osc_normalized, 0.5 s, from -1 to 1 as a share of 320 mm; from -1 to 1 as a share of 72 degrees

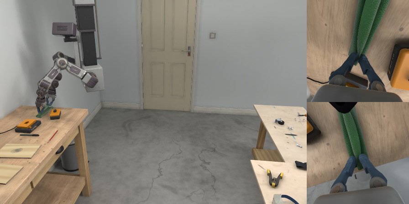R 391 74 210, 37 19 -91, 83 -50 24, 7. L 461 196 209, 21 -12 -97, -84 49 -24, 3. Base. Camera 345 2238 1080, -36 -84 -40, -92 39 -1

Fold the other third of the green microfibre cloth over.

[-0.004, 0.001, -0.004, 0.000, 0.000, 0.000, 0.68, -0.003, 0.001, -0.005, -0.003, -0.001, 0.004, 0.65, 0.000, 0.000, 0.000]
